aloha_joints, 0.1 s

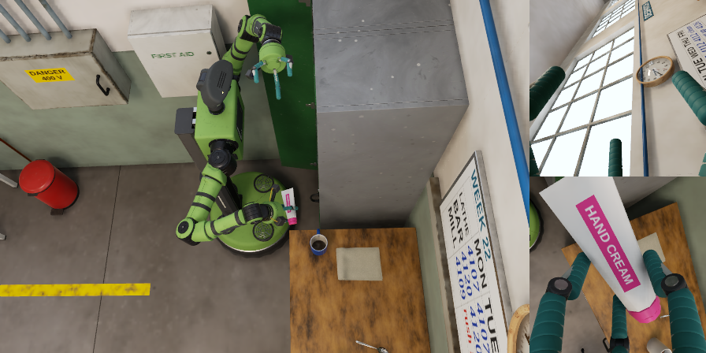R joints 99 117 -72 128 -67 79 -91, 326 -399 426, 50 28 -82, 81 16 56, 56. L joints 151 6 -89 55 -1 30 -123, 329 -195 998, 9 -98 17, 10 -17 -98, 102. Torso joints 931. Camera 445 -985 2159, -11 39 -91, 99 1 -12
[2.643, 0.113, -1.551, 0.957, -0.024, 0.530, -2.140, 1.00, 1.721, 2.043, -1.258, 2.235, -1.171, 1.371, -1.580, 0.55, 0.931]

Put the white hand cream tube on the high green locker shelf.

[2.643, 0.113, -1.551, 0.957, -0.024, 0.530, -2.140, 1.00, 1.775, 1.972, -1.187, 2.156, -1.032, 1.464, -1.770, 0.29, 0.931]
